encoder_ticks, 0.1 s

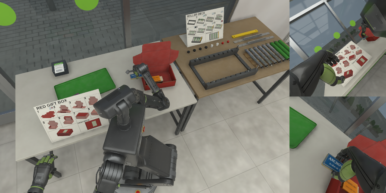R joints -44 19 88 133 47 -92 21, 78 -587 123, 1 -2 -100, 45 -89 2, 41, tips 15 18 124, 21 74 125, 4 74 125, -12 74 122, -27 70 109. L joints 21 52 10 114 126 -82 -43, 356 218 283, 9 -61 -79, -10 78 -62, 51, tips 15 -14 124, 21 -79 125, 4 -80 125, -12 -80 122, -28 -82 109. Torso joints 376. Base. Camera -135 397 1319, 8 -55 -83, -99 -17 2
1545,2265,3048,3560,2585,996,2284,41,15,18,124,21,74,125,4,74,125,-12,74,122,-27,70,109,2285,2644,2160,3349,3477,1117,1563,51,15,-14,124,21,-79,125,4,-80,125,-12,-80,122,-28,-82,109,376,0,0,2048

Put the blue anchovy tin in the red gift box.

1514,2219,3134,3489,2644,1035,2189,26,15,36,121,21,64,124,4,67,124,-12,73,121,-27,70,109,2285,2644,2160,3349,3477,1117,1563,51,15,-14,124,21,-79,125,4,-80,125,-12,-80,122,-28,-82,109,376,0,0,2048
